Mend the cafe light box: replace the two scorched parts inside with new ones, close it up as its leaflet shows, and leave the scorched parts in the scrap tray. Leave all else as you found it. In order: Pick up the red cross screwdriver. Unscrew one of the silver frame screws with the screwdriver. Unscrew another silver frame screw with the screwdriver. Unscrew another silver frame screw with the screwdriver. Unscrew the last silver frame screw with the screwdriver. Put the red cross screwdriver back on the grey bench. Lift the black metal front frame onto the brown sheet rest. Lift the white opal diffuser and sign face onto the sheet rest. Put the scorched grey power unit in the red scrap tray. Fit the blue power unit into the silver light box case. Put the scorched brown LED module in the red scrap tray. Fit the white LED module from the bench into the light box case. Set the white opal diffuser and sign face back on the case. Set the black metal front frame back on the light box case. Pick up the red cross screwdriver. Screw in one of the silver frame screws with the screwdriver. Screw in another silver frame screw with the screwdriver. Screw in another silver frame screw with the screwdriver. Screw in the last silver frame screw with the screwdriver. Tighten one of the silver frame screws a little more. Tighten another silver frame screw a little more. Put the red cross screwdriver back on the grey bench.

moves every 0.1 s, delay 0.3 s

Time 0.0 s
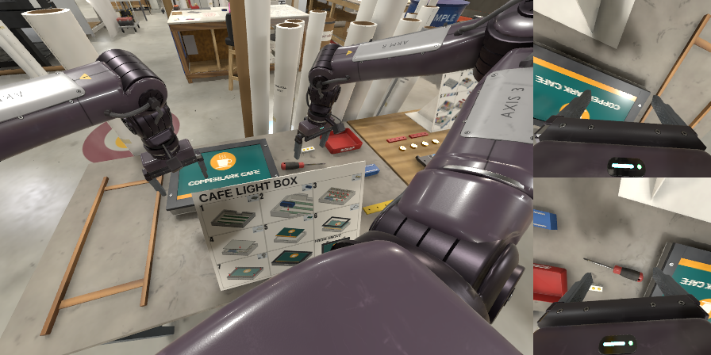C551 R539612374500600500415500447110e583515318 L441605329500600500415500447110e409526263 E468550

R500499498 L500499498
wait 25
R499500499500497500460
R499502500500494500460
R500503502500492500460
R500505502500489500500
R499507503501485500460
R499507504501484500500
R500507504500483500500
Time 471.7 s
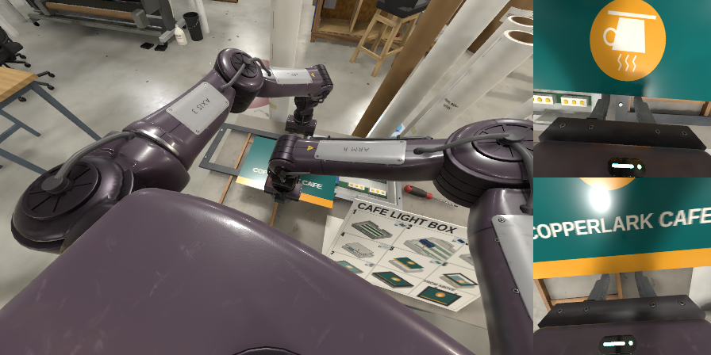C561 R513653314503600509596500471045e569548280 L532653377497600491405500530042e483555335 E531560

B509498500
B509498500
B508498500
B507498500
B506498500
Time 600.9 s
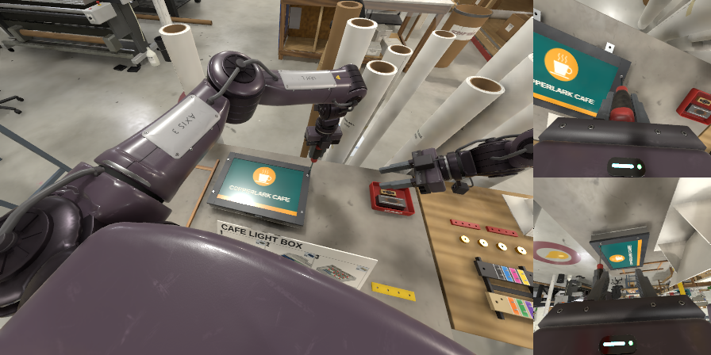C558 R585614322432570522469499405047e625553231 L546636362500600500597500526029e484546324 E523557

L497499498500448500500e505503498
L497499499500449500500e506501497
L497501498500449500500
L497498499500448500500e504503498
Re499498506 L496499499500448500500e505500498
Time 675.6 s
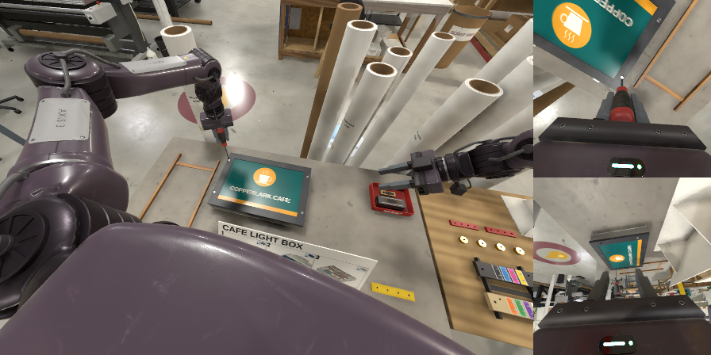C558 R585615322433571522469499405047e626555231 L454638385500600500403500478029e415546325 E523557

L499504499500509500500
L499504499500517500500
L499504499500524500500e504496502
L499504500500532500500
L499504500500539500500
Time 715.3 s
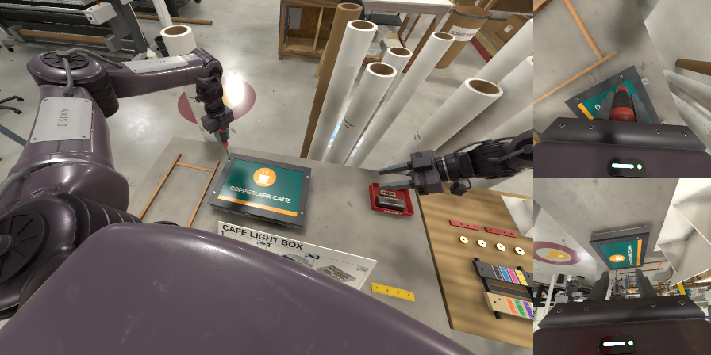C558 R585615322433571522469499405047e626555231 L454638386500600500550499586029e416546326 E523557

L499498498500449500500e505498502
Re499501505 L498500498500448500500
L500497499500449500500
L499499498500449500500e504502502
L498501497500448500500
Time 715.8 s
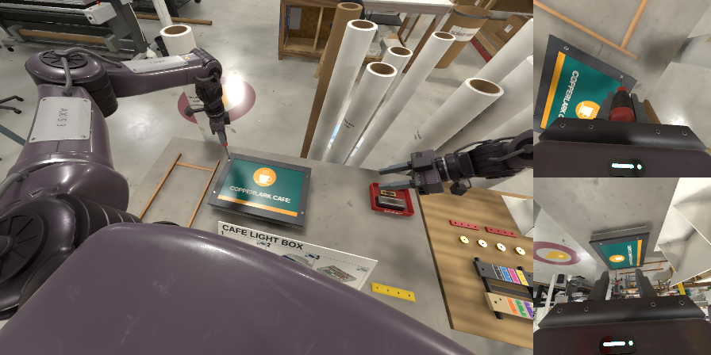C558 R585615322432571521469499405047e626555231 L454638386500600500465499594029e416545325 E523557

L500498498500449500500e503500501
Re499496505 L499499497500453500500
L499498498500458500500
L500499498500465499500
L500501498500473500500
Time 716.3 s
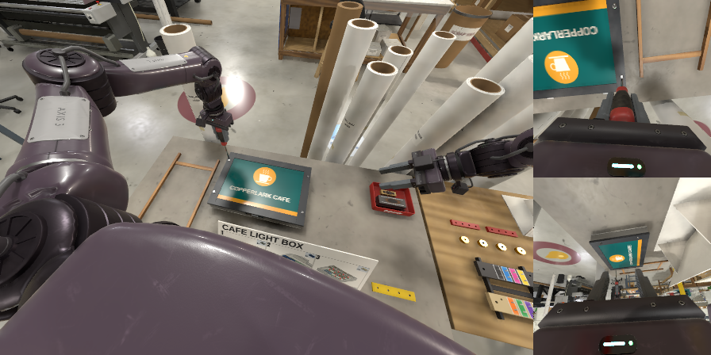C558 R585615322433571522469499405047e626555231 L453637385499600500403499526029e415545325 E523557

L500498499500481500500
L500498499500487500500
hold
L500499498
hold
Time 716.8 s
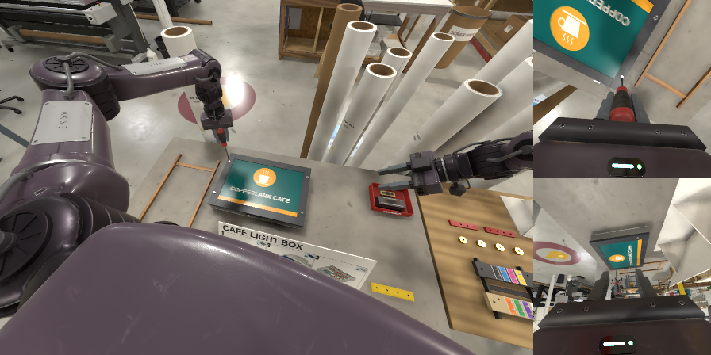C558 R585616322433571522469499405047e626556231 L454638385500600500402500478029e415548325 E523557

hold
L499500497
L499501496
L499503497
L499504497
L500504497
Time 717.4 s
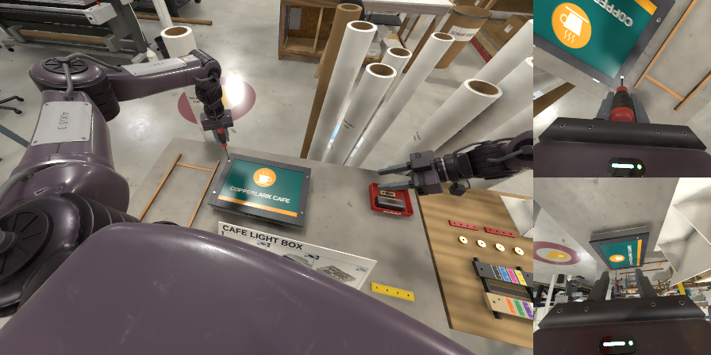C558 R585616322433571522469499405047e626555231 L453639385500600500402500478029e415548325 E523557

L500504498
L500505498
L500507498
L499507499500504500500
L499506500500509499500
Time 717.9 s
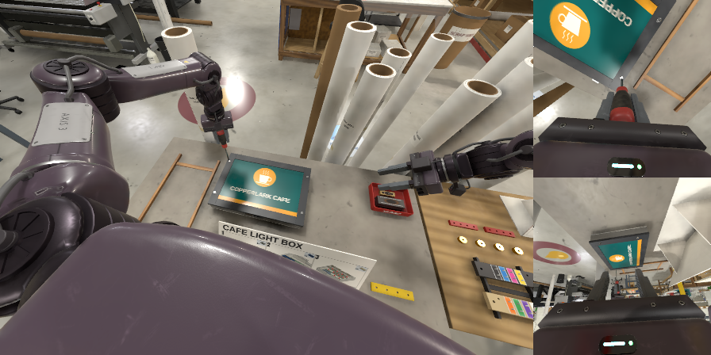C558 R585616323433571522469499405047e626556232 L453640385499600501402500478029e415549326 E523557

L498507500499517499500
L499507501500524499500
L498504501501532500500
L498504500501539500500
L499504500501545501500e507494503
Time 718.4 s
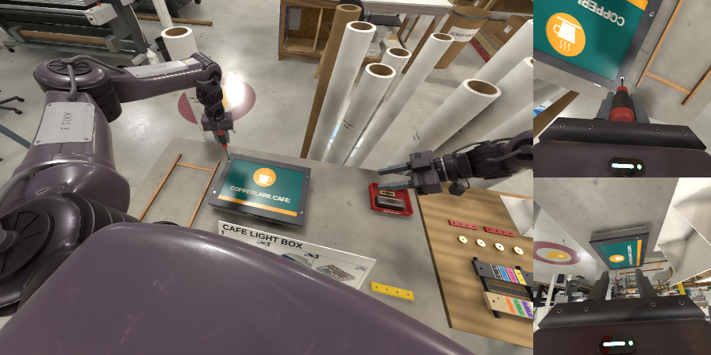C558 R585616323432570522469499405047e626556232 L453641385500600500400500502029e415548326 E523557

L499503500501551501500
L499503500501554501500
L499503500501554501500
L498504500501554500500e507492502
L498504500501554500500
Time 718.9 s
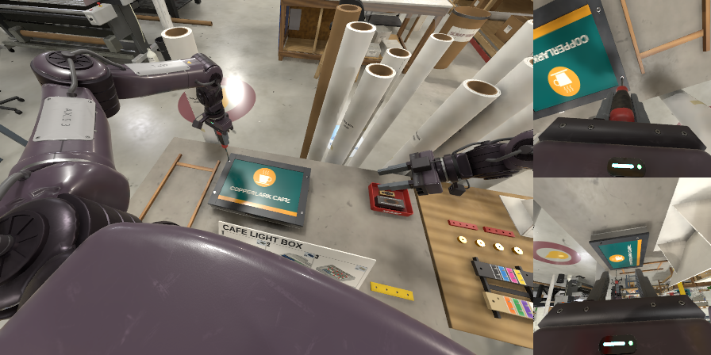C558 R585616323432570522469499405047e626556232 L453641386500600500435500576029e417545327 E523557

L499504499501554501500e505499502
L499504499501554501500e503503502
L499504500501554500500
L499504500501555500500e502502501
L499503499502556500500
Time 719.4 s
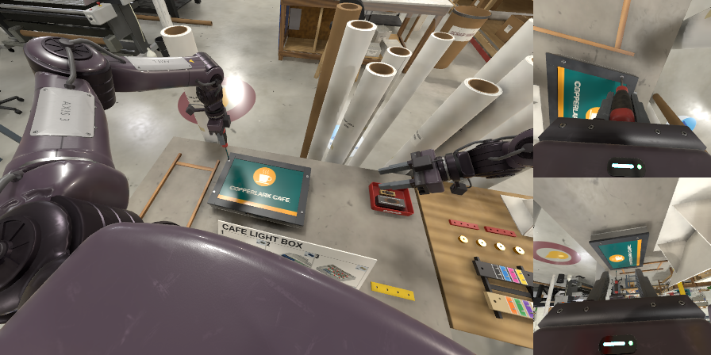C558 R585615323432570522469499405047e626555232 L454640386500600499526500597029e418542327 E523557

L499502499502555500500e501502501
L500502499501555500500
L500502499501554500500e503502501
L500502499502554500500
L500502499501554499500e500503501
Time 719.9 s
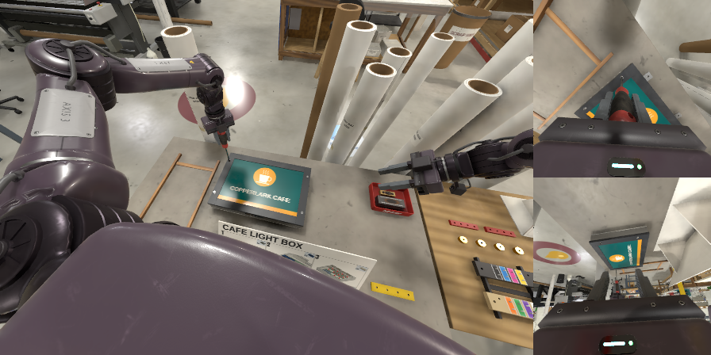C558 R585616323433571522469499405047e626555232 L454641385500600499597500522034e418542327 E523557

L500502499501554499500
L500502499501557499500e501502501
L500502499501560499500
L501502498500560500500
L500502498501557500500e503502501
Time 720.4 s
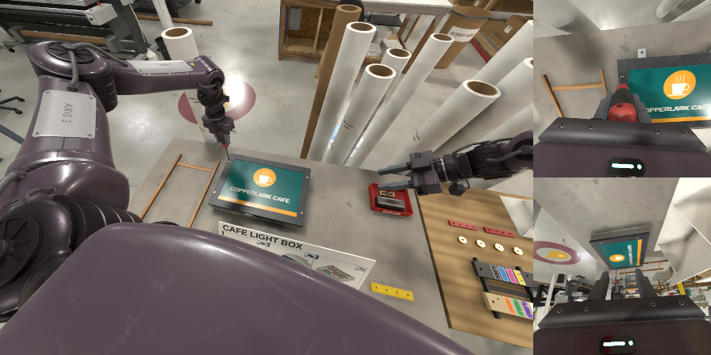C558 R585617323432571522469499405047e626555232 L454641385500600500576500435033e418543326 E523557

L500502498501552500500
L499502497499543500500
L498501498499532501500e505503503
L498501498500522501500
L499501498500517500500
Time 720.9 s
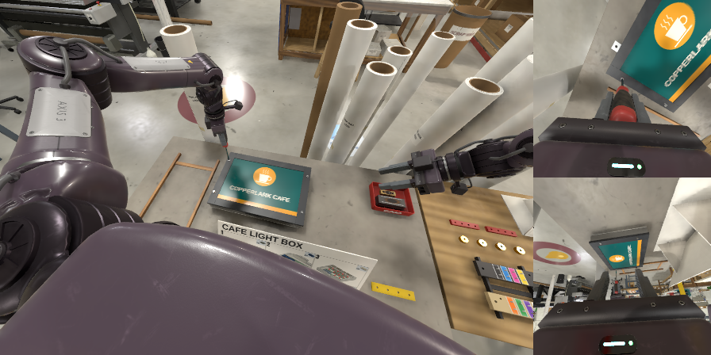C558 R585615323432570522469499405047e626555232 L454640385500600500504500400029e417541326 E523557

L499501498500512500500
hold
hold
L499497498
L499492498
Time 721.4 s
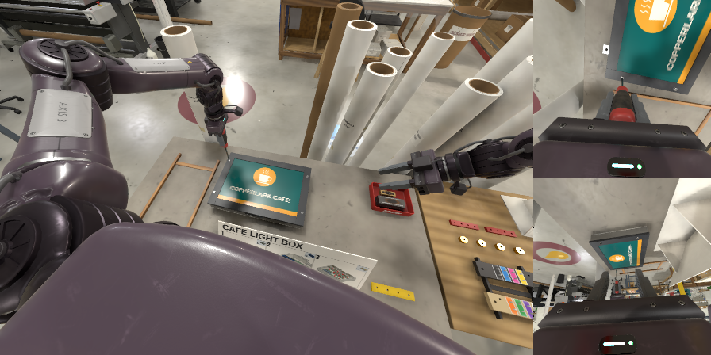C558 R585615323432571522469499405047e626555231 L454640385500600500486500401029e417542326 E523557

L499485498
L500479498500500500500
L501479497501497500500
L501485495501492501500
L499496491500484501500
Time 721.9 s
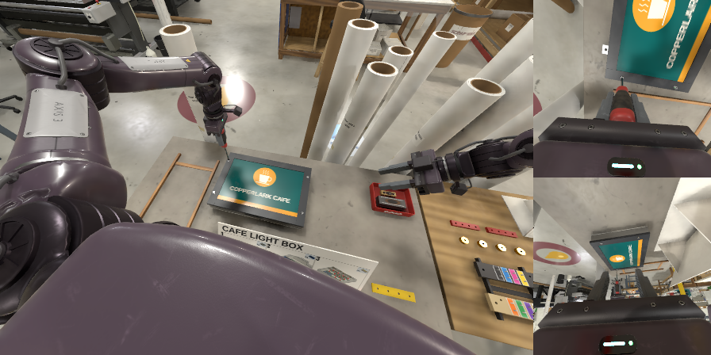C558 R585615322433571521469499405047e626555229 L454637384501600499486499401029e416540323 E523557

L497501492500477500500
L496501492500469500500
L496500489499463500500
L496498485500457500500
L497497482500452500500
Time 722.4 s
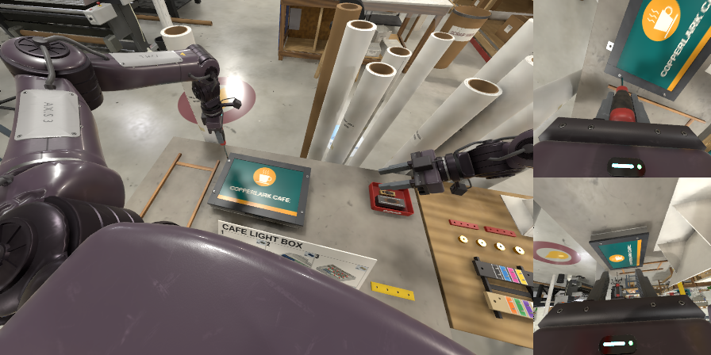C558 R585615323432570522469499405047e626555231 L453634382500600500521500402029e412541323 E523557

L496497481500451500500
L495497482500451500500e491502494
L496497484500450500500e492496494
L497497485500450500500
L496499483500451500500
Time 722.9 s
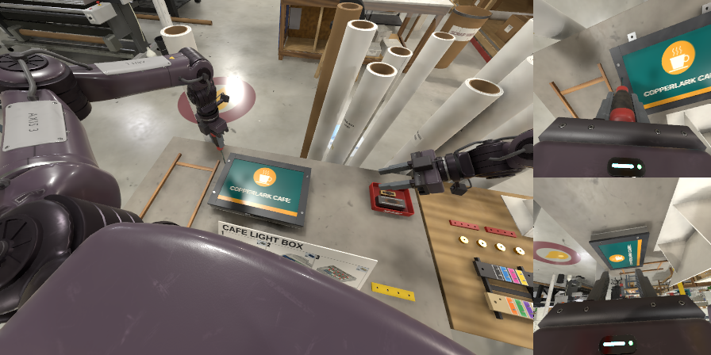C558 R585615322433571522469499405047e626555231 L451634374500600500589500454029e405544319 E523557

L495499483500451500500e491502493
L495499483500450500500
L496499483500450500500
L496499483500450500500
L496500484500450499500
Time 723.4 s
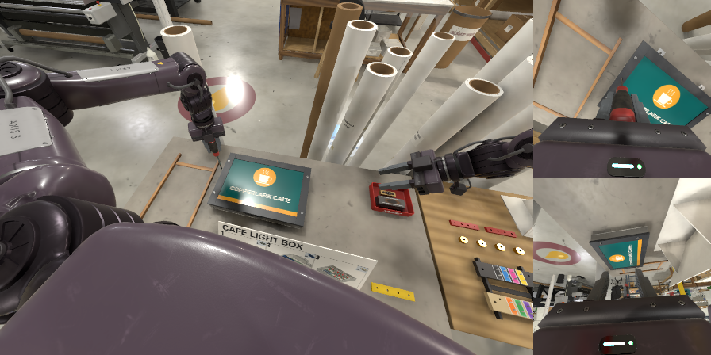C558 R585615322432571522469499405047e626555231 L448633365500600500589500546029e399545314 E523557

L496500484500451499500
L496500483500451500500e495500494
L497500483500450500500
L497500484500450500500
L496500484499451500500
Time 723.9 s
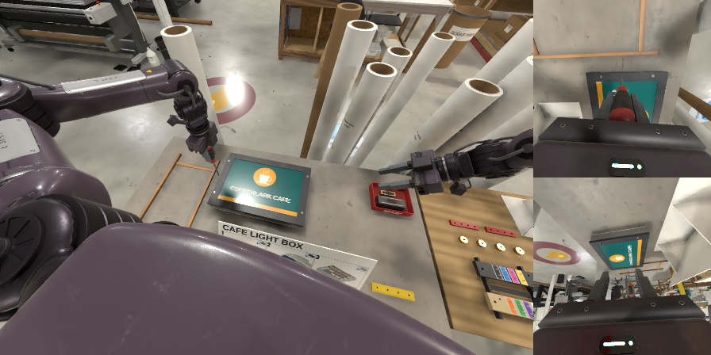C558 R585616323433571522469499405047e626556231 L446634356500600501506499600029e393548308 E523557

L496500484499451500500
L496501484500450499500
L496502483500451500500
L496501484500455500500
L496501486500459500500
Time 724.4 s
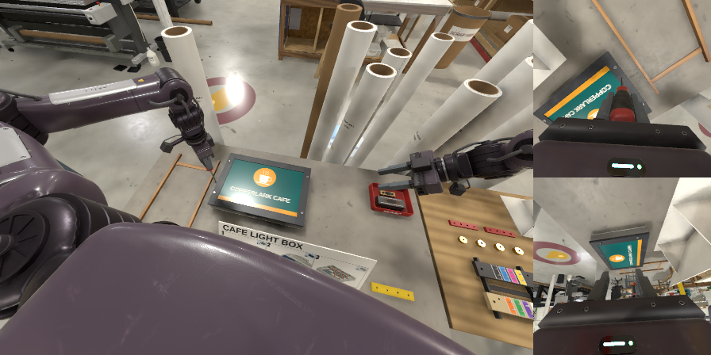C558 R585616323432571522469499405047e626555231 L444635348500600500422500563029e389550303 E523557

L498501489500466500500
L499501490500474500500
L499500493500482500500
L499499496500488500500
L499499497500494500500
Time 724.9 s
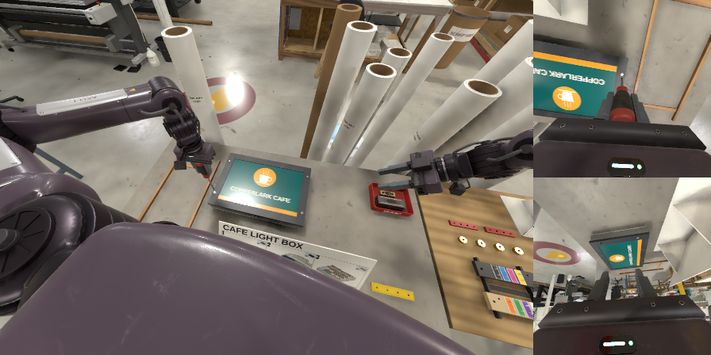C558 R585616323433571522469499405047e626556232 L443636342500600500400499507029e386551299 E523557

hold
hold
hold
L501501499
L501502499
L501503499
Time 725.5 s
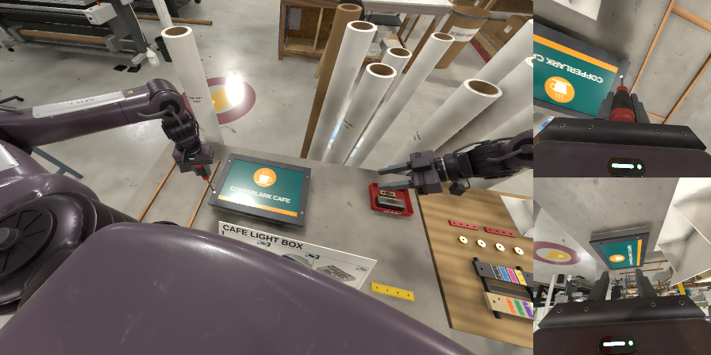C558 R585616323433571522469499405047e626556232 L443636341500600500400500496029e386551298 E523557

L501504499
L500505498
L500504498
L500503499
L500502499
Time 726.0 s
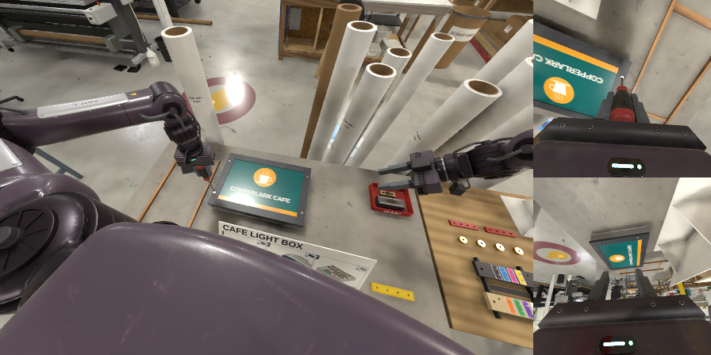C558 R585616323433571522469499405047e626556232 L443639341499600500400499496029e386551299 E523557

L500501498500504500500
L500500498500509499500
L500500498500517499500
L500500499500524500500
L500500499500531500500
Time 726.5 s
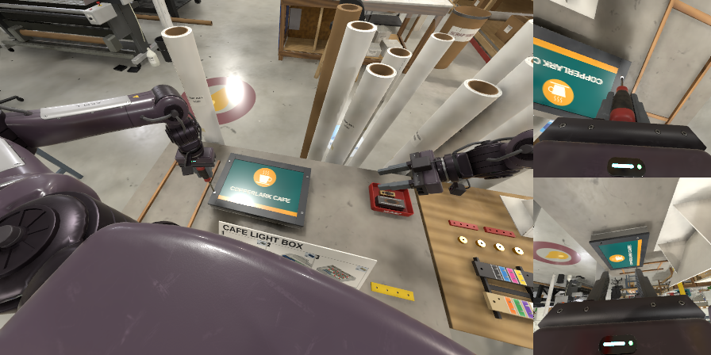C558 R585616323433571522469499405047e626556232 L443640341500600501400500506029e386551299 E523557

L500500499500538500500
L501500499500545500500
L501500500500549500500e503497505
L501500500500551500500
L501501500500552500500
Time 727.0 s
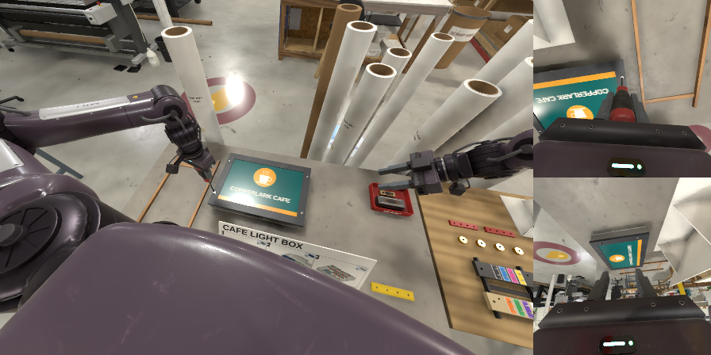C558 R585616323433571522469499405047e626556232 L443640342500600501422499562029e386551299 E523557

L501500500500551500500
L501500500501551499500
L501500499501552499500
L501500499501552499500
L501500500501551499500
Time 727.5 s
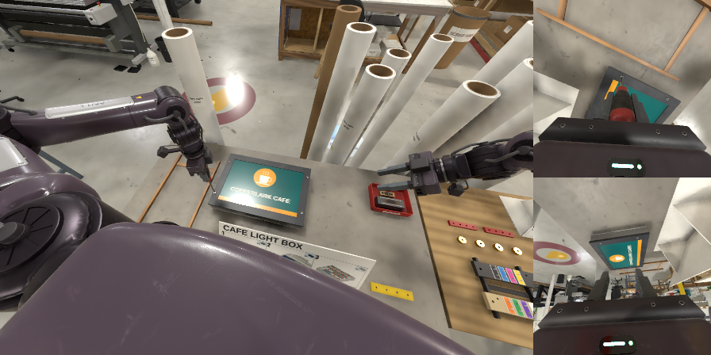C558 R585617323432571522469499405047e626556232 L443641342500600499507501600029e387552300 E523557

L501500500501551499500
L501500500501552499500e501497502
Re500503503 L501500499501551499500
L501500499501551499500e500498501
Re500502502 L502500499501552499500
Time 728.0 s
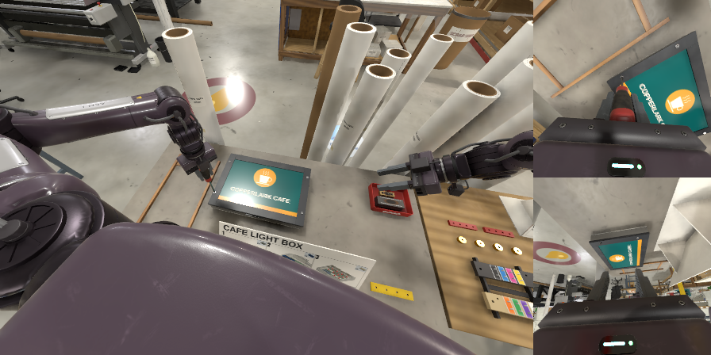C558 R585617323433571522469499405047e626556232 L443641342499600499587501549029e387552301 E523557

L501500499501551498500e500497500
Re499503503 L501500499500551498500
L501500499500551498500
L501500498500552498500e499499499
L501500498500552498500
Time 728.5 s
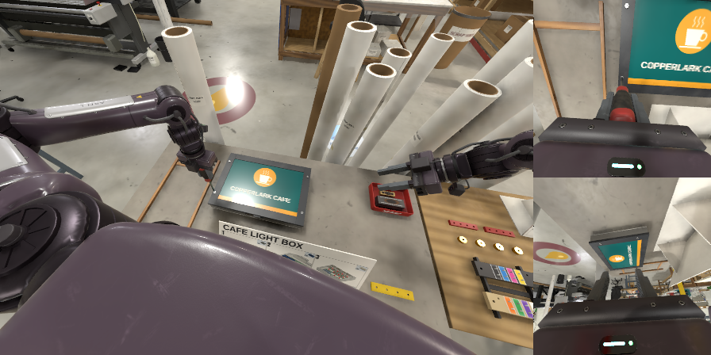C558 R585617323433571522469499405047e626556232 L443641342499600500589501455029e387551301 E523557

L501500498500551499500
L501500498500547499500
L500499499500542499500
L500500499499535499500
L500500499500527499500
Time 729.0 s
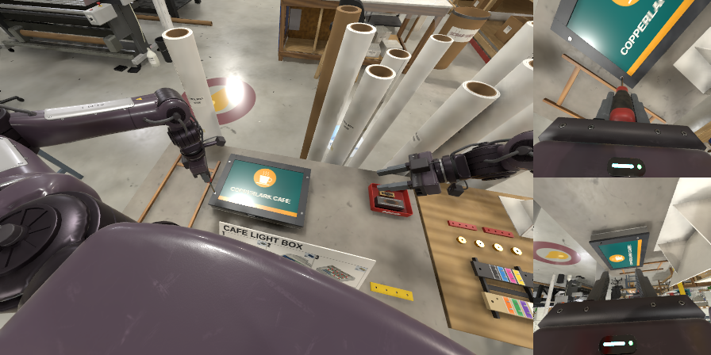C558 R585617323433571522469499405047e626556232 L443641341499600500507500400029e387552300 E523557

L501500498500519499500
L501500498500512499500
L501500498500506499500
hold
hold
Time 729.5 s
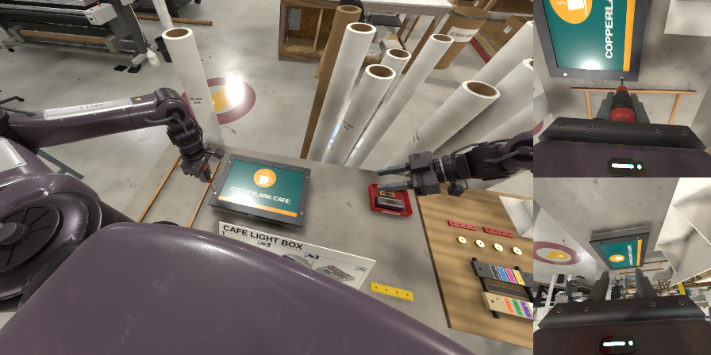C558 R585617323433571522469499405047e626556232 L443641341499600500469500405029e387552300 E523557

L501496499
L501493499
L500490498500500499500
L499490498
L500493498500496500500
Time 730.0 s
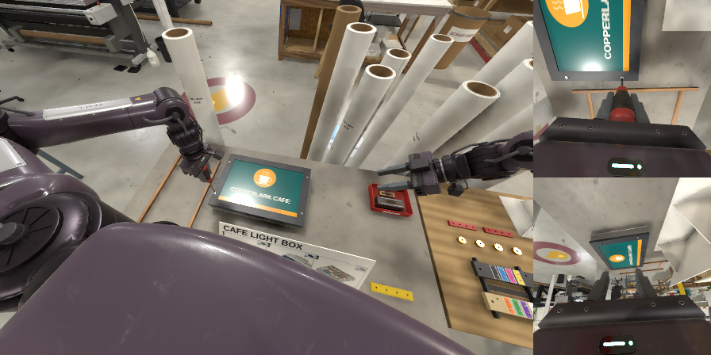C558 R585617323433571522469499405047e626556232 L444640341500600500467500406029e386552299 E523557

L500497499500490500500
L500499499500483500500
L500500499500476500500
L500499499500469500500
L500499499500462500500
